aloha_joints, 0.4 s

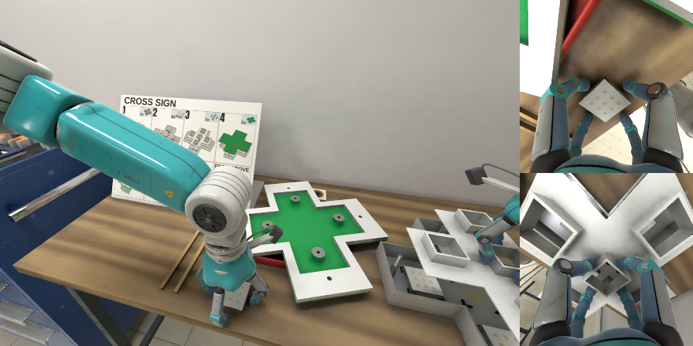R joints 71 45 -92 80 -94 62 -46, 500 -246 110, 1 0 -100, 11 -99 0, 40, tips 0 -27 122, 28 0 123, 0 27 123, -26 0 122. L joints 55 37 -92 100 -123 65 -2, 343 158 12, 0 0 -100, 10 -99 0, 64, tips 0 39 123, 39 0 123, 0 -38 123, -39 0 123. Torso joints 601. Base. Head 22 31. Camera 160 33 398, 79 31 -52, 37 -93 0
[0.957, 0.646, -1.613, 1.738, -2.152, 1.137, -0.032, 0.51, 0.000, 0.039, 0.123, 0.039, 0.000, 0.123, 0.000, -0.038, 0.123, -0.039, 0.000, 0.123, 1.243, 0.794, -1.613, 1.400, -1.638, 1.088, -0.805, 0.32, 0.000, -0.027, 0.122, 0.028, 0.000, 0.123, 0.000, 0.027, 0.123, -0.026, 0.000, 0.122, 0.601, 0.000, 0.000, 0.000, 0.376, 0.548]

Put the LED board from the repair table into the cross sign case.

[0.960, 0.649, -1.613, 1.745, -2.159, 1.142, -0.025, 0.32, 0.000, 0.025, 0.121, 0.022, 0.000, 0.120, 0.000, -0.023, 0.120, -0.022, 0.000, 0.120, 1.244, 0.794, -1.612, 1.402, -1.638, 1.088, -0.805, 0.20, 0.000, -0.012, 0.116, 0.005, -0.002, 0.113, 0.001, 0.006, 0.114, -0.006, -0.002, 0.113, 0.601, 0.000, 0.000, 0.000, 0.376, 0.548]
